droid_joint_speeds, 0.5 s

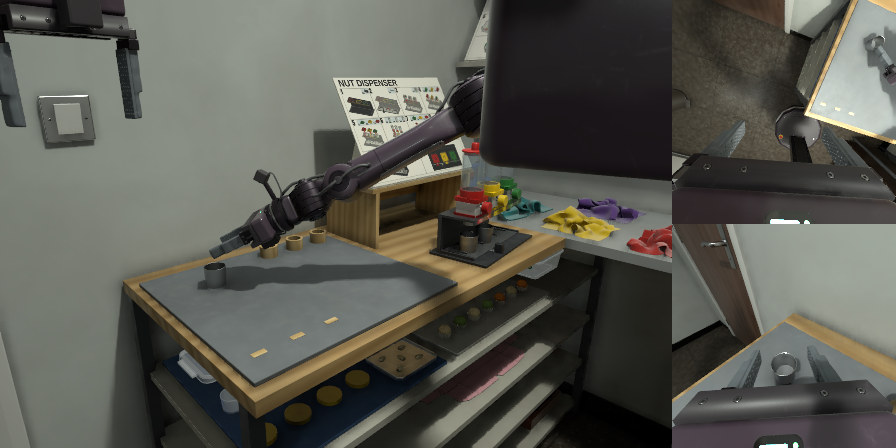R joints 52 34 -84 61 1 2 68, 717 -136 96, 75 48 -45, 54 -84 0, 66. L joints 128 34 -119 92 -84 30 141, 519 203 387, 0 0 -100, 0 -100 0, 110. Torso joints 869. Base. Camera 21 451 411, 55 -78 -30, -82 -57 -1

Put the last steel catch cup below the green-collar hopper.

[-0.08, -0.29, 0.01, -0.47, 0.08, 0.19, -0.06, 0.40, 0.00, 0.00, 0.00, 0.00, 0.00, 0.00, 0.00, 0.00, 0.000, 0.000, 0.000, 0.000]
